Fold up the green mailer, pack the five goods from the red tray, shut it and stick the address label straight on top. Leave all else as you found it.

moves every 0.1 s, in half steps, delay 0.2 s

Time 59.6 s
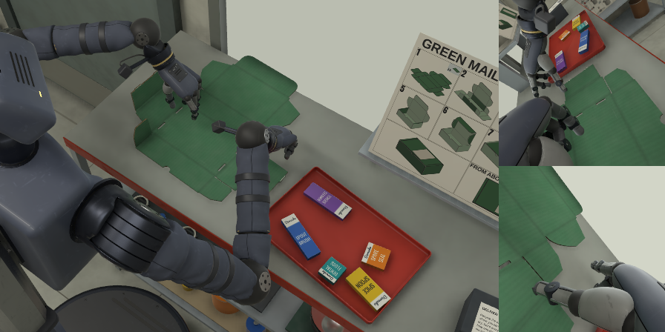C556 R521828475512599491547503588046t580561599i524635606m501610627r485579620l477555597e503805382 L463815503500600500417500556034t515487625i515420626m506456574r490460566l479461560e367773516

Rt491505500i501503497r500510492
Rt496494509i502493506m501461519r501487509l500497502
Rt488488514i503483513m500413501r504433515l504466513
Rt480482515i503480515m501403458r507401482l513429496
Rt476484509i501479513m501436441r506419448l516428465
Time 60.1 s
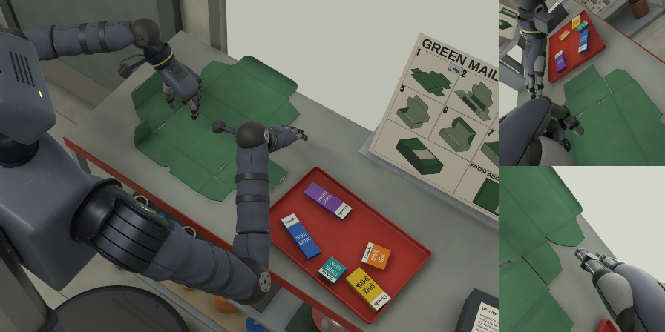C556 R521828475512599491547503588017t559598582i527636605m504623623r483630610l462614593e503805382 L463815503500600500417500556034t515487625i515420626m506456574r490460566l479461560e367773516

Rt485490503i500486507m501481456r503466442l505458454
Rt493495501i499491504l505491466
Rt499497501m500500494l504501490
R500502500m500501496r500500497l502501496 L500504500
R494522500496502495500t500498500 L500538506500502500500
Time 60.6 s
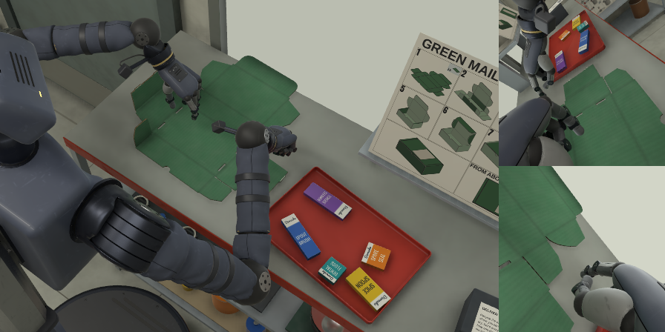C556 R521828475512599491547503588000t533580594i529611621m506539568r490538560l477537557e503805382 L463815503500600500417500556034t515487625i515420626m506456574r490460566l479461560e367773516

R485546500489504489500 L501582514
R487544501492504490500l500500499 L501608514500504500500
R494524502 L501608508
R498520501497500497500 L501588502
R498528501496500495500 L501560497
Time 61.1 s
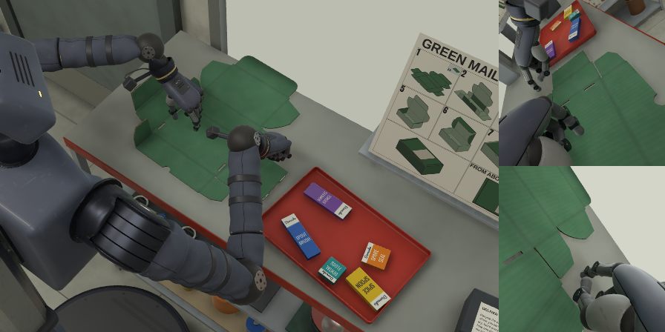C556 R519836475517597486550504587000t533578594i529610621m505540564r490537559l478538555e500807383 L464832506500600500419500558034t515487625i515420626m506456574r490460566l479461560e368779513

R497524503 L499536498i500499500
R497514508497500499500
R495506515 L496536501t499495500i500497500
R491506516 Li500496501
R492508512506500510500 Lt498494500i500495501
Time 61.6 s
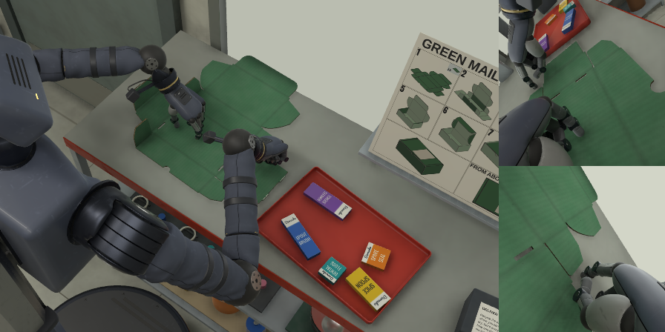C556 R518839475520597484550504587000t533578594i528610621m505540564r490537558l478538555e499808383 L464839505501600501419500558036t516490624i515422625m506456574r490460566l479461560e369783510

R498510507517500521500i502499500 Lt498493500
R503512503522500528500 Lt498492500i500494501
R503514501523500532500i503499500 Lt497492500
R501514504525498531500 Lt497491500
R501512504524498529500i504498501 Li499493501
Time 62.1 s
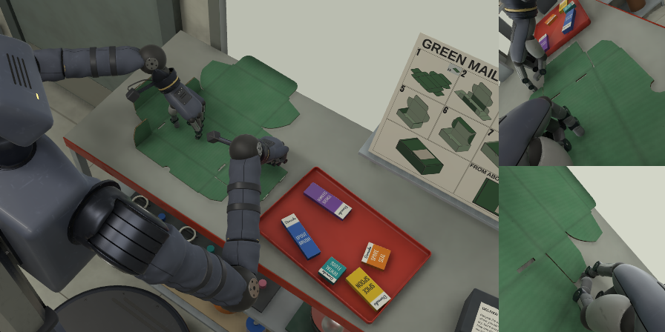C556 R516841477505600496550501587000t533578594i527610621m505540564r490537558l478538555e497809380 L464839505501600501419501558036t516490624i515422625m506456574r490460566l479461560e369783510

R501510504523498530500 Lt497490500
R502506506522498528500 L496536501t497490500i499492501
R500500506517498521500i506498501 Lt497489500
R498496507510496513500i506499500
R497488510i507499500 Lt496489499i499492500
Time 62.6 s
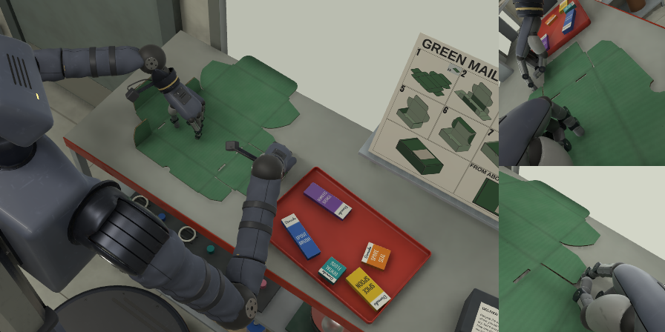C556 R516842477480597517551495586000t533578594i526610622m505540564r490537558l478538555e496810371 L464839506501600500419501558035t516489625i515422626m506456574r490460566l479461560e369783511

R494480511 Lt496489499
R489474515i508499500 Lt496488499i499491500
R485472517 Li500491500
R484474519i506499500
R486476519 Lt496489499
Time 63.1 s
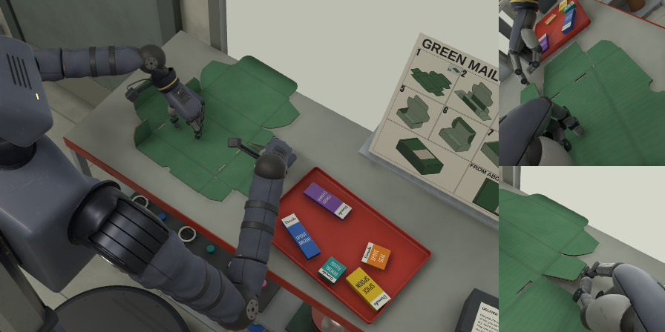C556 R514837478477595520551494586000t533578594i531609622m505540564r490537558l478538555e497810371 L464839506501600500418500558035t515488625i515420625m506456574r490460566l479461560e369783511

R487482520499494496500i503500500 L501538497
R489492521494486490500i502500500
R490498523492482486500i501500500
R490500523492480486500i499500500 Li500493500
R486504529497476488500i498501500
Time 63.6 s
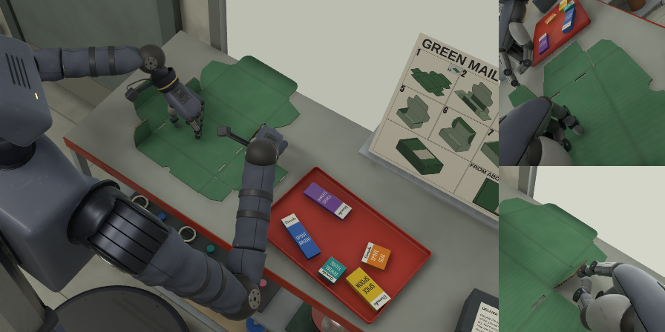C556 R509831482481597516544494589000t533578594i535609622m505540564r490537558l478538555e498809376 L464839506501600501418500558034t516487624i515419625m506456574r490460566l479461560e369783511

R479508540502468493500i498501499 Lt495489499
R477520546505464496500i498501499 Li499494500
R481534544506462498500i498501499
R492548535506462498500i497501500
R504552526505464496500i497500500 Li500494501
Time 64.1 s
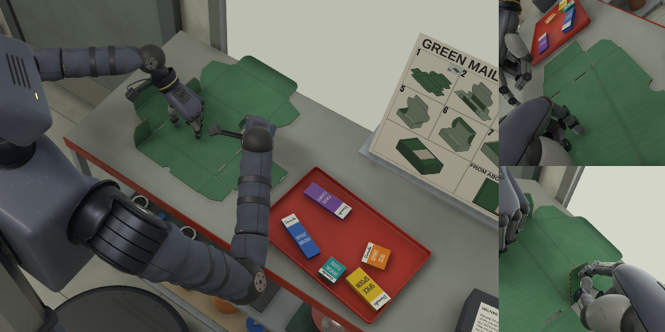C556 R503833490486598512518490598000t533578594i531609621m505540564r490537558l478538555e501807383 L464839506500600501418500558034t515487624i515419625m506456574r490460566l479461560e369783511

R507540517503476497500
R506520509502492499500i498500500
R507484497497512499500i499499501
R513452484491528499500i500500501
R523448472490536502500
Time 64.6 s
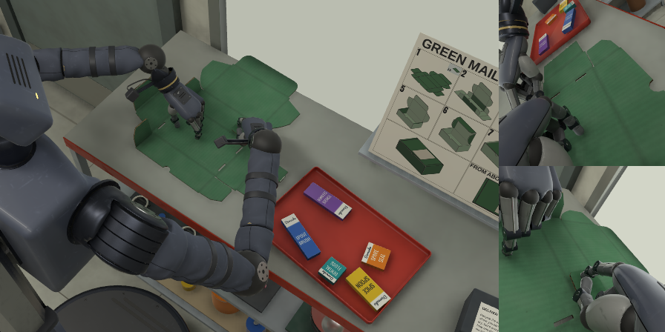C556 R502841494486598512498487599000t533578594i528610621m505540564r490537558l478538555e503805387 L464839506501600501418500558034t515487624i515420625m506456574r490460566l479461560e369783511

R533466459493538503500i501500500
R538490455493538505500
R534510456493536505500 Lt496490499
R516510448490522497500
R495498433486506486500 Lt497491499i500492500
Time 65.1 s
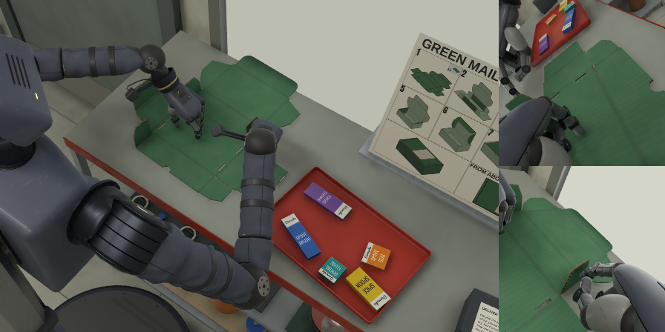C556 R509831484488599510530494595000t533578594i528609622m505540564r490537558l478538555e503806380 L464839506501600501418501558032t514486624i515420626m506456574r490460566l479461560e369783511

R481492424484498481500
R475496422482496481500
R471502421483494483500 L499536498t498493499
R467506423483492485500
R464510424484488487500 Li499493500
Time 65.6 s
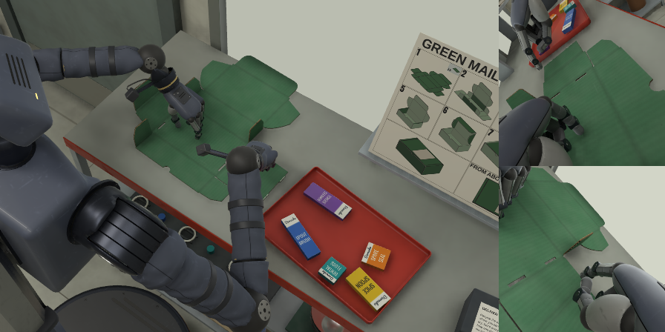C556 R506830464502600499535500594000t533578594i528610622m505540564r490537558l478538555e503805366 L464839506501600501418501558032t514485624i515420625m506456574r490460566l479461560e369783511

R461514427485484489500 L499536498t498494500
R459520430486484491500
R462526436486486491500
R473534459486490493500 Lt499495501
R489538489491494495500 Li499492501
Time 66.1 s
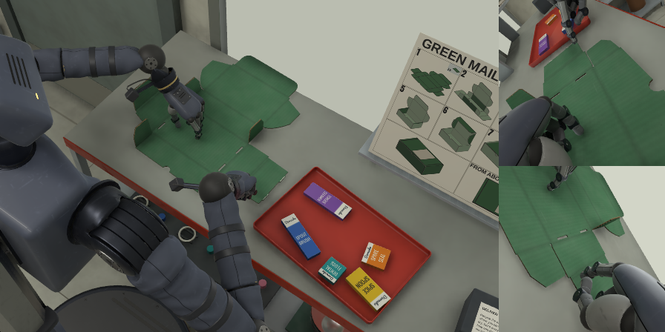C556 R496832442515598488524508597000t533578594i528610622m505540564r490537558l478538555e503801350 L464839506501600501419500558032t514485624i515420625m506456574r490460566l479461560e369783510

R498530505495498498500
R499516509 Lt500496500
R501506508
Lt500496500
Lt500497500
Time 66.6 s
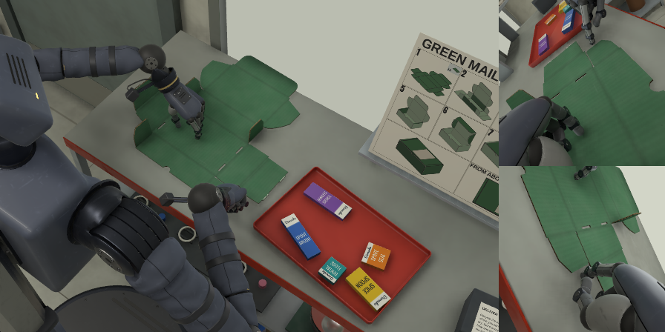C556 R492838438520597484521512597000t533578594i528610622m505540564r490537558l478538555e501802347 L464839506501600501419500558032t514485625i515420626m506456574r490460566l479461560e369783511

Ri501501500
R504504505 Lt501497500
R499504509 Li500491500
R494504513i501501499 Lt501498500
R496508512506500509500
R502514506517500521500 Lt501498500
R504518500522500528500i503502499 Li499490499
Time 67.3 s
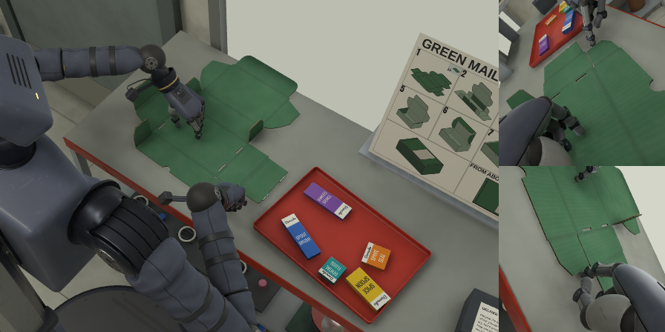C556 R491838439520597484521512597000t533578594i528610622m505540564r490537558l478538555e500803348 L464839506501600501419501558032t514485624i515420626m506456574r490460566l479461560e369783510

R503518501523498530500i504503499 Lt501498500
R501518504525498531500i505502499
R501518504525498531500i505503499 Lt501498501i499492500
R499514503523498530500i506504498
R500512504521498526500e516464474 L496536500
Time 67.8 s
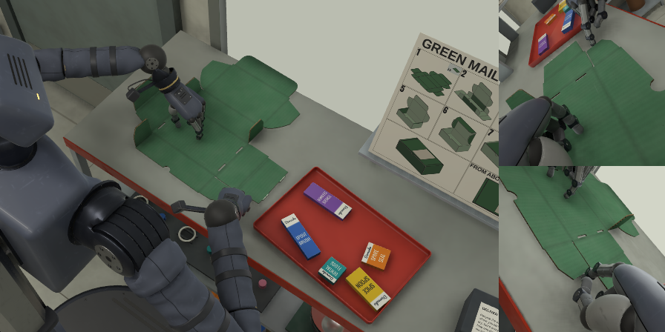C556 R491841440497600503521497598000t533578594i525608622m505540564r490537558l478538555e501796336 L464839506501600501419500558034t515487624i515419625m506456574r490460566l479461560e369783511

R498504505516498519500i507504498 Li499493501
R498496505510498513500
R495488509i508504499 Li498494500
R494482511501496504500
R491474514i509504498 Li499494500
